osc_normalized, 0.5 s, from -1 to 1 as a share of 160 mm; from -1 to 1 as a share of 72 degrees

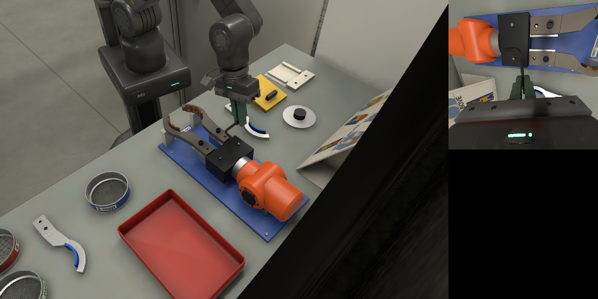R 559 80 127, 26 2 -97, -91 -33 -25, 5. Base. Camera 1059 -277 723, -55 34 -76, 51 86 2

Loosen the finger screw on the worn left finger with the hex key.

[-0.102, -0.007, 0.043, -0.111, 0.192, 0.058, 0.92, 0.000, 0.000, 0.000]
